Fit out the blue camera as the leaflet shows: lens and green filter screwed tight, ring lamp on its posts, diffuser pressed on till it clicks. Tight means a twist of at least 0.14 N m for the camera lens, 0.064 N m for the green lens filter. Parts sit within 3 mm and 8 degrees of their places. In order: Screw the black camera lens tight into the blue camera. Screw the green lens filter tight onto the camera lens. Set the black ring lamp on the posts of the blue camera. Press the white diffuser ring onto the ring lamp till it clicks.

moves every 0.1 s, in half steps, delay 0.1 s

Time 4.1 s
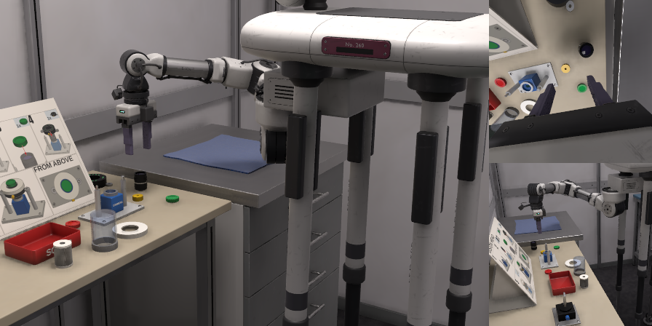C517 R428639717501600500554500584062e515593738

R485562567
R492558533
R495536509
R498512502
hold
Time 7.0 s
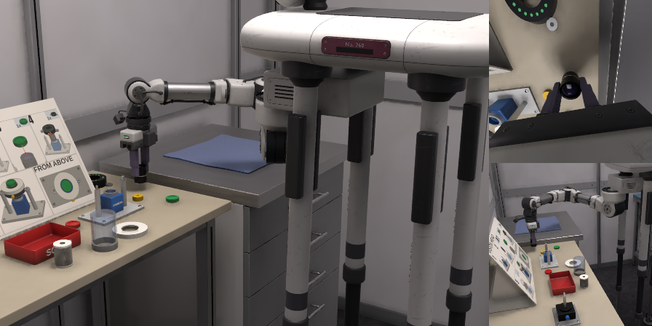C517 R428649723500600500536500593034e517601739

R486402452500446500500
R481420429500444500500
R475448408500444500500
R471474395500446500500
R470492387500446500500
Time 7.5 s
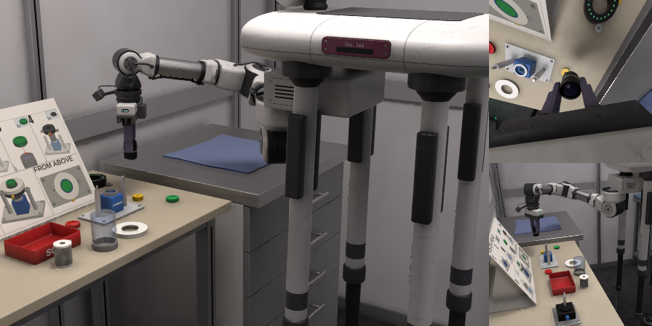C517 R422634704500600500492500600034e506593736

R468498387500446500500
R470506389500454500500
R471518397498464500500
R482536433498480500500
R491546473
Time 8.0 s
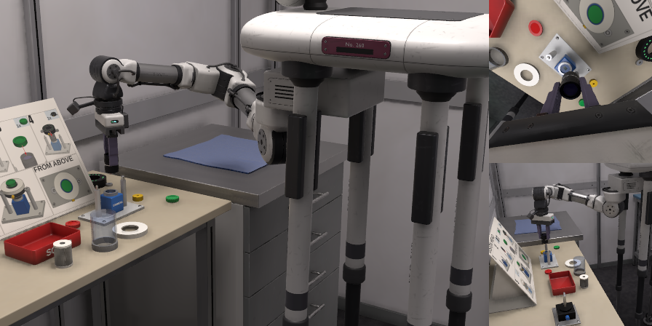C517 R415639677501600500457500590034e488594731

R498534498500500502500
hold
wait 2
R500500500
R500502500
R500514498
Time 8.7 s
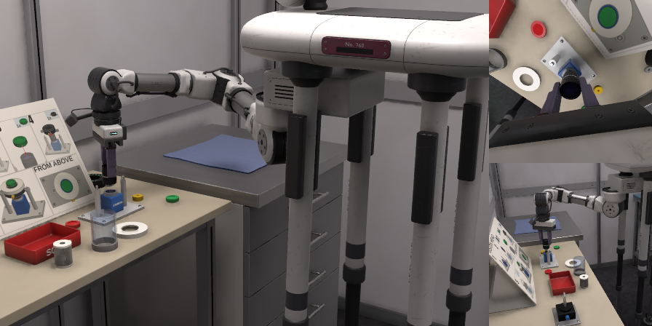C517 R415642677500600500457500590034e488596731

R502526496500500498500
R502526498
R500518500
R500508500
hold
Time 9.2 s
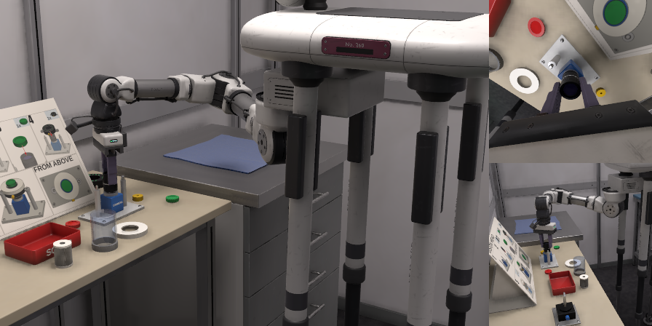C517 R416646677500600500457500590034e488598731

hold
R500502500500516500500
R500502500500536500500
R500500500500572500500
R500500500500604500500
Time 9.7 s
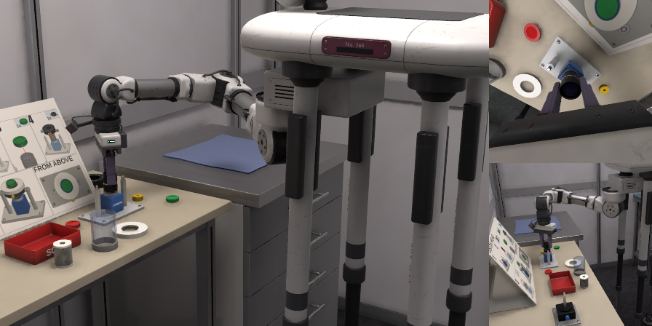C517 R416646677500600500482500598034e488597731

R500502500500620498500
R500502500500624498500
R500502502500624498500
R500502502500624498500
R500502500500624498500
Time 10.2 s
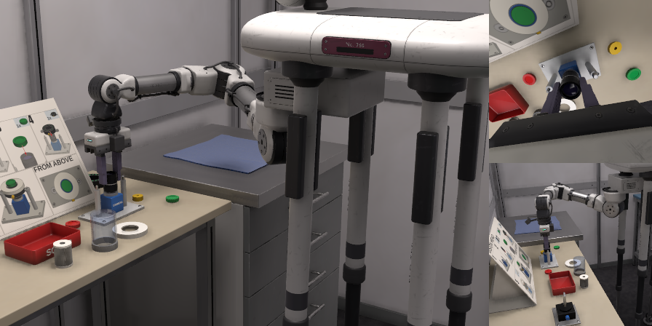C517 R416646677500600500580500561034e489590730

R502502500500624498500
R502502500500624498500
R502502500500624498500
R502502500500624498500e501482494
R502502500501624496500e500502502
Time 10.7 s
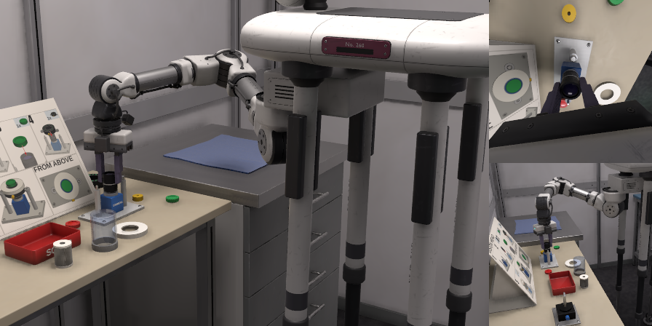C517 R416646677499600500589501455034e491582729

R502502500499624496500
R502502500498624498500e500506502
R502502500500624498500e500504502
R502502498498624498500e500500500
R502502498498624498500e498502500
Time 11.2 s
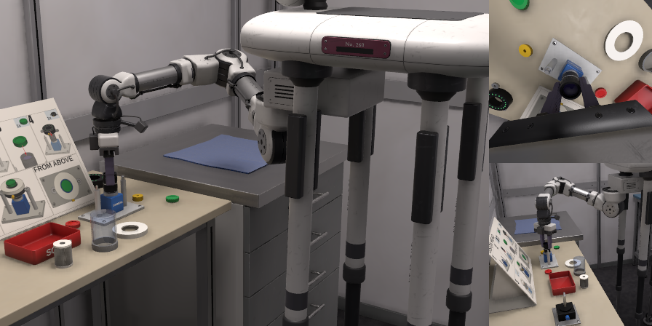C517 R416646677499600500498500400034e491581728

R502502498499624496500e498500500
R502502498498624498500e498512504
R502502498498624498500e502504502
R502502498498624498500e500502500
R502502498500624498500e498504500
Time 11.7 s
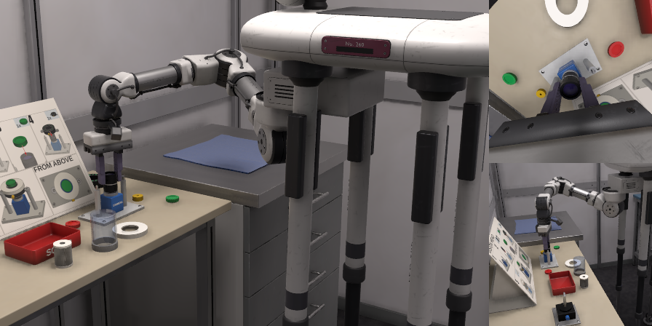C517 R416646677500600500409500458034e491582728

R502502498500624498500
R502502498500618498510
R502502498500590498500e501478492
R500502498498554498500
R502502498498510498500
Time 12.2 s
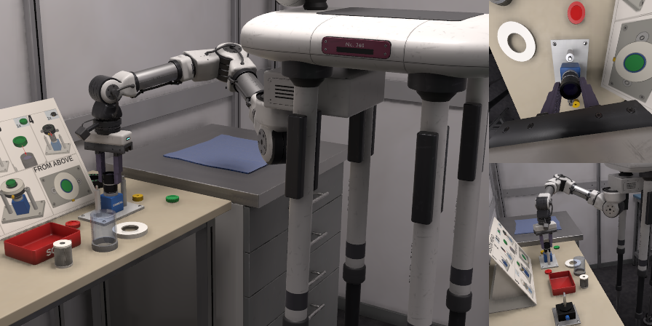C517 R416646677499600500410499543035e491578727

R502502498500472498500
R500500500500430500500
R498500500500396500500
R500500502500380502500
R500498500500376502500
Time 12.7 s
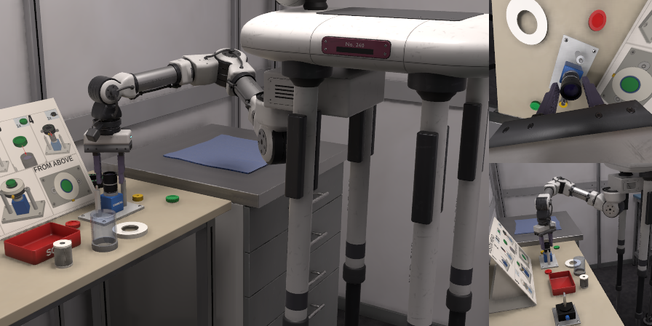C517 R416647677500600500402500478044e490583729

R500500500500376500500
R498500500500376500500
R500500502500376502500
R500500502500376502500
R502500500500376502500
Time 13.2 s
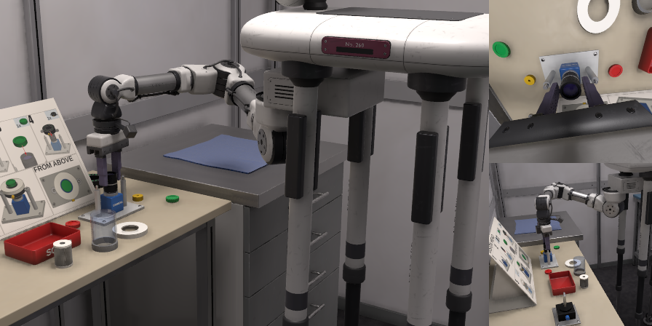C517 R416647677500600500477500403044e489591731

R500500500500376500500
R500500500500376500500
R500500500500376502500
R500500500500376502500
R500500500500376500500
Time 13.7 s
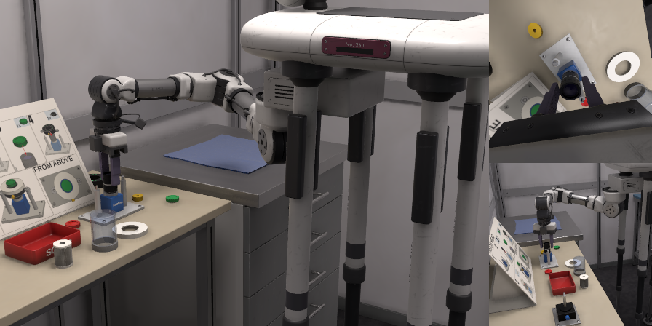C517 R416647677500600500577500437044e488598732

R500500500500376500500
R500502500500376502500
R500500500500376502500e500502500
R500500500500376500500e498490498
R500500500500376500500
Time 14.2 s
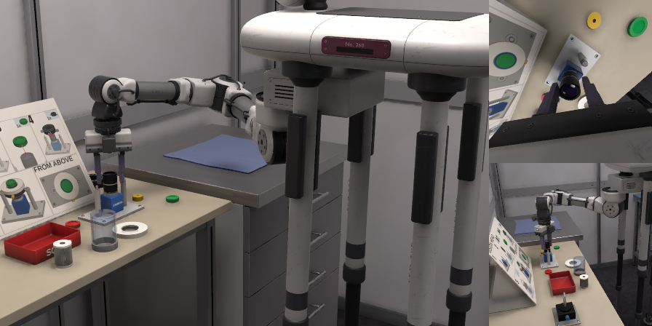C517 R416647677500600500591500542044e487600732

R500500500500376500500
R500500500500376502500e498510500
R500500500500376502500e506484501
R500500500500376500500
R500500500500382500486
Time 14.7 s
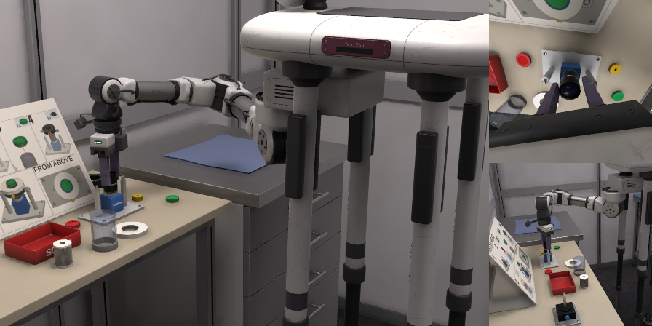C517 R416647677500600500502500600044e487600732

R500502500500412500500
R500500500500444502500
R500498500500474500500
R500498500500492500500
hold
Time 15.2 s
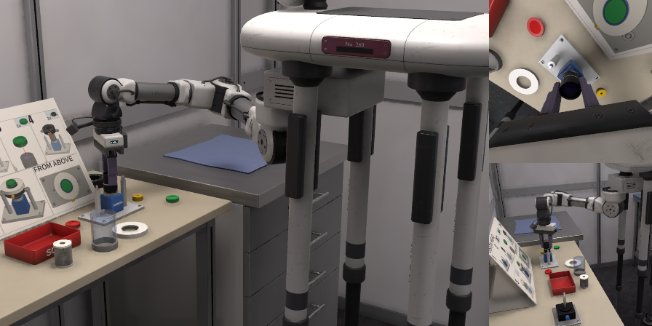C517 R416647677500600500457500590035e487603732

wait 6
R502496502
hold
hold
R500496500500514500500
R500496500500536500500
R500496500500572500500
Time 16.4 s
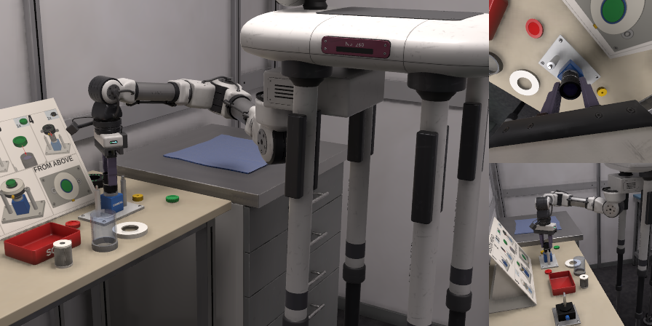C517 R416647677500600500468500595034e487602732

R502496500500604498500
R502496502500622498500
R500498502500624498500
R500498502500624500500
R500498502500624500500
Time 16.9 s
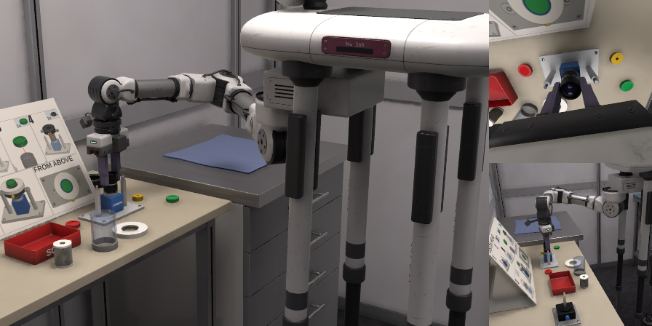C517 R416647676500600500572500569034e488596731

R502498502500624498500
R502498502500624498500
R502498502500626498500
R502498502500626498500
R502498502500624498500
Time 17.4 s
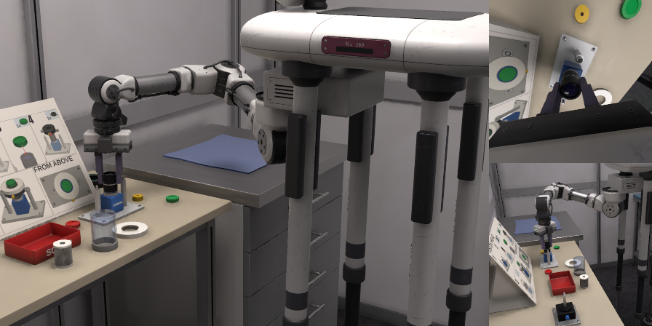C517 R416647676500600499597500475034e490589730

R504498502500624498500
R504498502501624496500
R504498501501624496500e503468490
R504498501501624496500e498496498
R504498501500624498500e500500500
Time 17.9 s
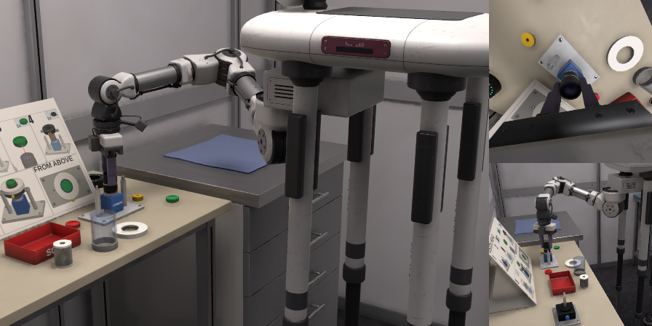C517 R416647677500600500510500400034e491582728

R504498501500624498500e500500500
R504498501498624498500e500502500
R504498499498624498500e502498500
R504498499500624498500e498508502
R504498499500624498500
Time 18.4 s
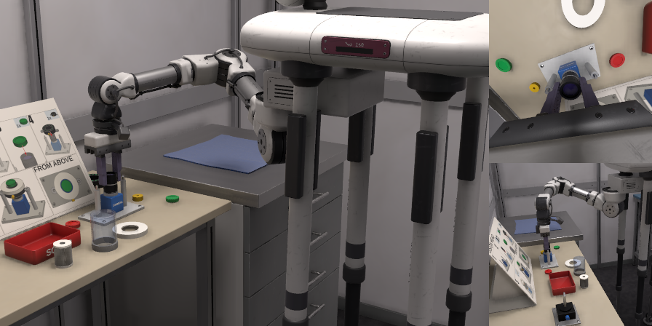C517 R416647677500600500421500438034e491582729

R502498498500624498500e498502500
R502498498500624498500e500504502
R502498498498620498510
R502498498498590498509
R502498498500554498500
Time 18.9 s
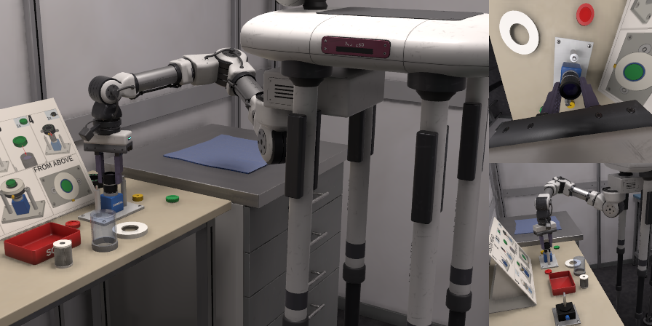C517 R416647677500600500408500539035e491580728

R502498498500512498500
R502500500500474500500
R500502500500428500500
R500500500500396500500e495538511
R500500500500380502500
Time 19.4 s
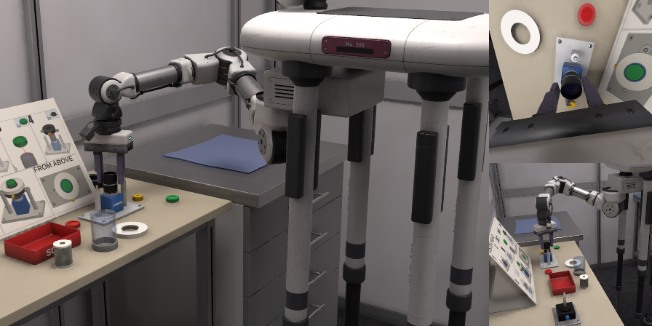C517 R416647677500600500400500500043e490583729

R500500502500376502500
R500500502500376502500
R500500500500376500500
R500500500500376500500
R500500500500376502500
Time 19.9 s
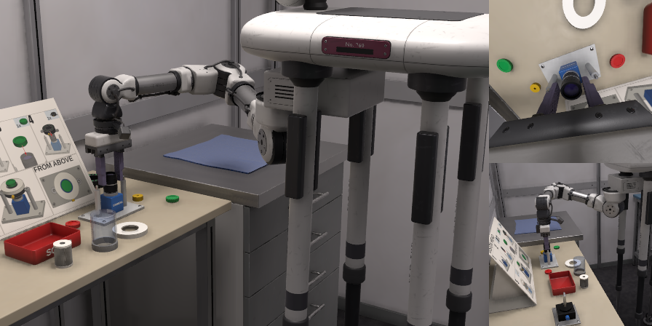C517 R416647677501600500466500406043e489592731

R500500500500376502500
R500500500500376502500
R500500500500376500500
R500500500500376500500
R500500502500376502500
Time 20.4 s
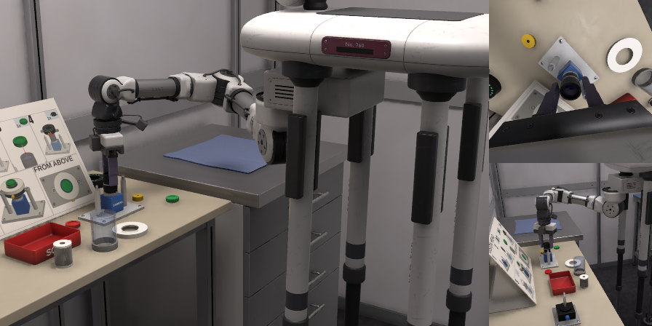C517 R416647677501600500561500421043e488598732

R500500500500376502500
R500500500500376502500
R500500500500376500500e500496500
R500500500500376500500e502490500
R500500500500376502500
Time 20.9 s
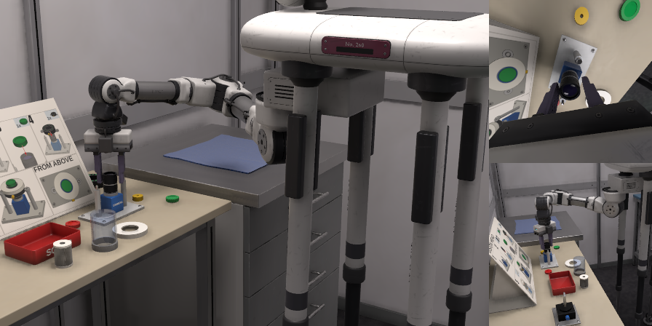C517 R416646677500600500595500531043e488600732

R500500500500376502500
R500500500500376500500e498504500
R500500500500376500500e502480498
R500500500500376500500
R500500500500376502500
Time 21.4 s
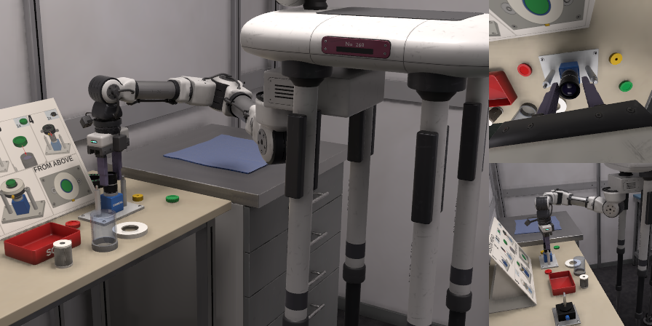C517 R416647677500600500524500597043e488600732

R500500500500382502487
R500500500500412502500
R500500500500444500500
R500500500500474500500
R500500500500492500500
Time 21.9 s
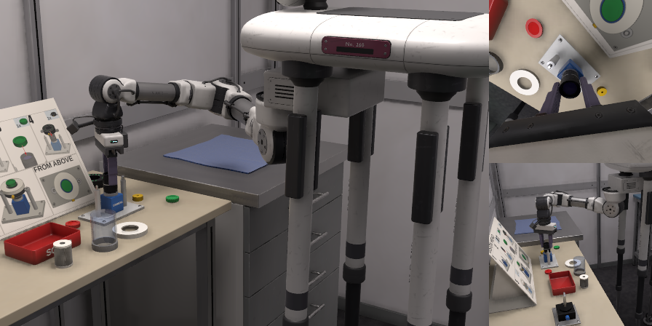C517 R416647677500600500457500590034e487603732

hold
hold
R500500500500500500500
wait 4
R500502500
hold
hold
R500502500500516500500
R500502500500536500500
R500502500500572498500
R498502500500604498500
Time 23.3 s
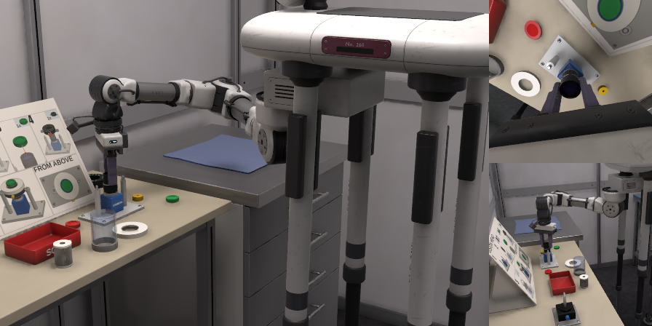C517 R416647677500600500482500598034e487602732

R498502500500620498500
R498502502500624500500
R500502502500624500500
R500502502500626498500
R500502502500626498500
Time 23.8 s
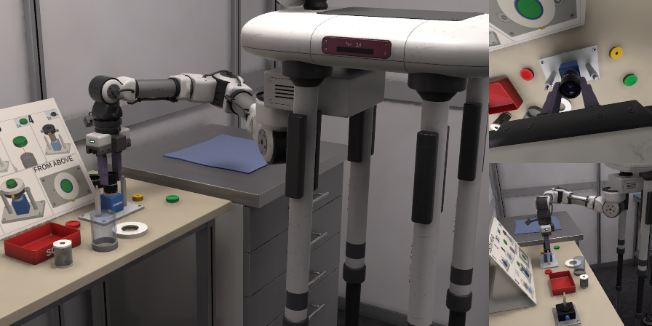C517 R416647676500600500572500569034e488596731

R499502504500624498500
R501502504500624498500e504478497
R501502504500626498500
R501502504502626498500
R504502502501624496500
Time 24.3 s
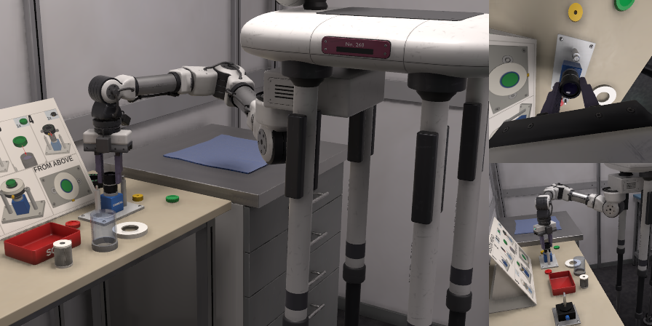C517 R416647676499600499594500465034e490589730

R504502502501624496500
R504502502501624496500
R506504501501624496500
R506504501501626496500e502490498
R506502501501626496500e500506502
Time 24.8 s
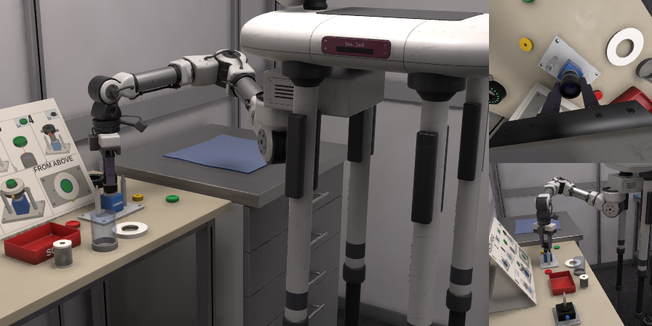C517 R415647677499600500498500400034e491581728

R506502499498624498500e500502500
R504502499498624498500e500508502
R504502499498624498500
R504502499498624498500e500506502
R504502499500624498500e498506502
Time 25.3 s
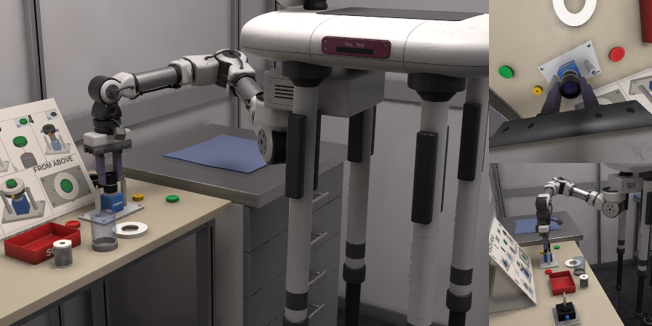C517 R416647677500600500415500448034e491582729

R504502497500624498500
R502502496498618498510
R502502496498590498509
R502502496500554498500
R500502498500512498500
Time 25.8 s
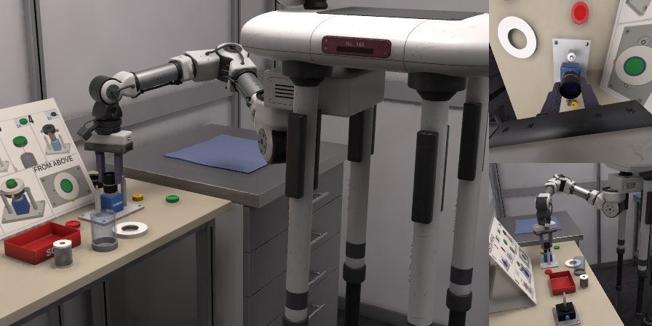C517 R416647677500600500408500539043e491577727

R500500500500474500500
R500500500500430500500e496530512
R500500500500396500500
R500500500500380500500
R500500502500376502500
